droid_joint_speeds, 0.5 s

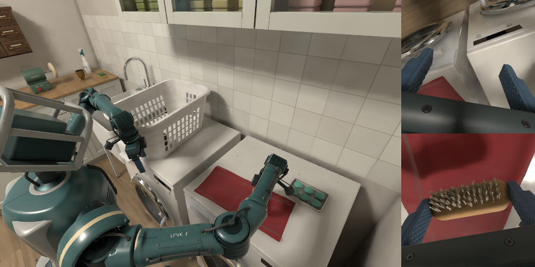R joints 92 46 -95 57 106 -90 -101, 561 -356 907, -8 21 -97, -93 -37 0, 94. L joints 118 28 -89 123 -67 86 -121, 311 47 1045, 8 -6 -100, 58 81 0, 86. Torso joints 342. Camera 70 -585 1614, 55 59 -58, 69 -72 -7

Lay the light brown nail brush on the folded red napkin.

[-0.20, -0.04, 0.15, -0.05, 0.49, 0.09, 0.22, 0.19, 0.00, 0.00, 0.00, 0.00, 0.00, 0.00, 0.00, 0.22, 0.001]
